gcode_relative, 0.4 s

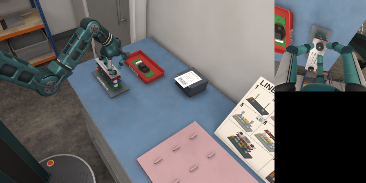R 431 328 149, 0 0 -100, -93 -38 0, 41, tips 0 -29 153, 24 14 152, -25 15 152. Base. Camera 544 -406 790, 0 67 -74, 100 -1 -1

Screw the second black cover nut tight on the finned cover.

G91 G1 X-0.2 Y2.4 Z-17.4 A0.0 B0.0 C0.0 S40.6
